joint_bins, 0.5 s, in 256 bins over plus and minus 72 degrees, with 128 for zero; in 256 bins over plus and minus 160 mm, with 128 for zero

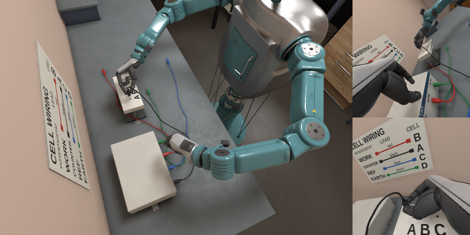R joints 77 20 -76 69 -126 24 -91, 684 22 1043, 15 86 -50, 99 -17 0, 1, tips 16 35 124, 18 58 126, 6 45 63. L joints 83 58 -75 68 129 -55 -61, 603 321 1041, 20 -28 -94, -54 77 -34, 13, tips 15 -27 125, 15 -66 125, 7 -44 74. Torso joints 326. Base. Camera 726 552 1711, -24 -44 -87, -92 38 6

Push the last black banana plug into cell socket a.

128 128 127 127 130 127 126 0 128 128 128 128 128 128 128 128 128 128 128 128 128 128 128 128 34 128 128 128 128 128 128 128 128 128 128 128 128 128
